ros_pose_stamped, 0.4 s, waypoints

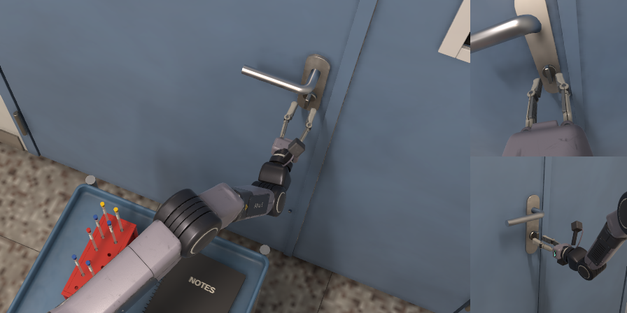R 649 332 973, 70 71 0, 71 -70 0, 26. Camera 209 -257 2229, 20 39 -90, 92 -39 4
pose: {position: {x: 0.6487, y: 0.3322, z: 0.9727}, orientation: {x: -0.652, y: -0.274, z: -0.652, w: 0.274}}
gripper: {position: 0.0259}

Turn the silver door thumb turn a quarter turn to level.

pose: {position: {x: 0.6625, y: 0.3465, z: 0.9735}, orientation: {x: -0.655, y: -0.273, z: -0.650, w: 0.272}}
gripper: {position: 0.0000}
